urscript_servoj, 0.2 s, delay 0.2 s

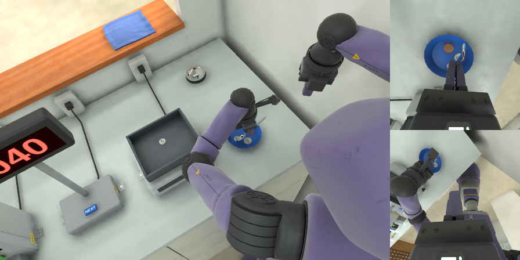R joints 117 -7 -91 56 -69 94 62, 381 97 295, 5 8 -100, 5 -100 -8, 0. L joints 41 45 -33 92 58 -96 -33, 388 235 60, 8 -9 -99, -85 -52 -2, 2. Torso joints 405. Camera -67 166 827, 46 27 -85, 27 -95 -15
servoj([2.0397, -0.1261, -1.5872, 0.9738, -1.2122, 1.6353, 1.0747]) # right
rq_move(255) # right
servoj([0.7071, 0.7876, -0.5781, 1.6123, 1.0052, -1.6739, -0.5804]) # left
rq_move(248) # left
set_torso([0.405])

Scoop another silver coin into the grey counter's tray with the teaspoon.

servoj([0.7381, 0.7760, -0.5947, 1.5475, 1.0136, -1.6614, -0.6850]) # left
rq_move(255) # left
